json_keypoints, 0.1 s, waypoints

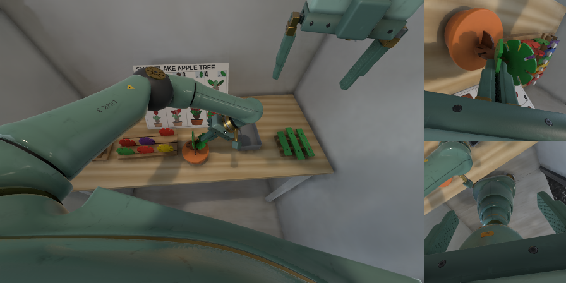R 400 -96 471, 0 0 -100, 0 -100 0, 110. L 427 129 137, -21 68 -71, -22 67 71, 4. Base. Camera 115 17 636, 52 14 -84, 25 -97 0
{"right": {"points": [399.9, -96.2, 590.9, 400.2, -31.1, 471.0, 400.3, -161.1, 470.8]}, "left": {"points": [452.6, 47.7, 221.8, 424.6, 136.7, 145.3, 429.7, 120.9, 128.7]}, "base": [0.0, 0.0, 0.000]}

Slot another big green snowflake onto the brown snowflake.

{"right": {"points": [400.4, -95.0, 590.9, 400.3, -30.0, 470.9, 400.3, -160.0, 470.9]}, "left": {"points": [452.5, 51.7, 217.5, 424.6, 139.3, 139.8, 429.0, 125.9, 125.6]}, "base": [0.3, -0.1, -0.001]}
